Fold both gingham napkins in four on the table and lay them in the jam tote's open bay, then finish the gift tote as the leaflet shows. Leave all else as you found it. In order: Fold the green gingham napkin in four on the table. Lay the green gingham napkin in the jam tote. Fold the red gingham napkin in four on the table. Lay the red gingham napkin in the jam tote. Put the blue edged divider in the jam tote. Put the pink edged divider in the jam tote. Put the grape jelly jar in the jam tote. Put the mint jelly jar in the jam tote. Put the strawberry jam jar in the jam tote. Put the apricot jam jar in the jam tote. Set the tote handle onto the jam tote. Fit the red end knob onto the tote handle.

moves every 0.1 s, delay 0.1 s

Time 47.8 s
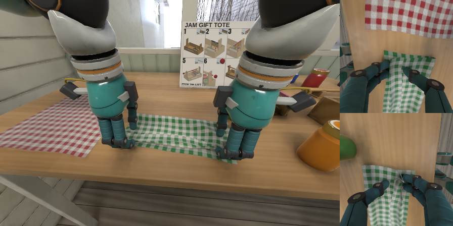C534 R528547294501599513491513401029t500476645i512522647m488522647e599472271 L475547300501599513509487599028t500523646i512478647m488478647e402469286 E505535

R499501499491500501500 L502501500491500501500
R499500498494500501500 L501501498494500501500
R499500497498500500500 L500501496
R499500495 L499500495500500500500
R499500493 L499500494
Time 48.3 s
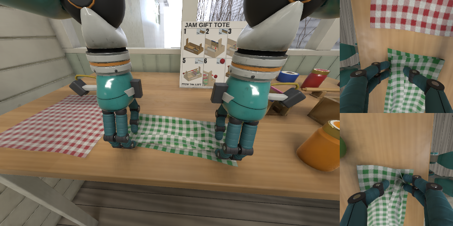C534 R528547293499600500491500400029t500476645i512522647m488522647e598473272 L475548299500600499509501600028t500523646i512478647m488478647e405469287 E505535

R499501492 L499500493
R499501491 L500500491
R499500490 L500500489
R499500489 L499500489
R499500488e501497500 L499500488
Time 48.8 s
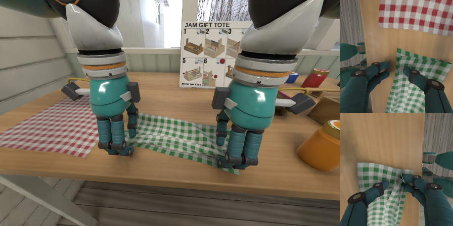C534 R527548288500600500491500400029t500476645i512522647m488522647e598473272 L475548294500600500509500600028t500523646i512478647m488478647e404470287 E505535

R499500488 L499500486
R499500488 L499500487
R499501489 L499500489
R499501492 L499500491
R498500494 L499500494
